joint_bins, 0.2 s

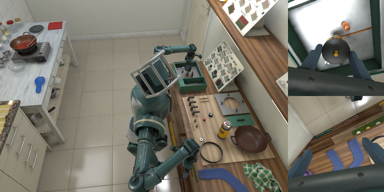R joints 43 94 -13 130 -67 110 -138, 270 -366 297, 0 0 -100, 0 100 0, 110. L joints 111 99 -115 77 -92 85 -36, 291 666 113, -1 0 -100, -25 -97 0, 59. Torso joints 432. Base. Camera 139 -852 1390, -12 65 -75, 99 16 -1

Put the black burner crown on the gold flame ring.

129 131 126 128 129 125 126 255 127 130 128 130 128 125 129 167 128 128 128 128
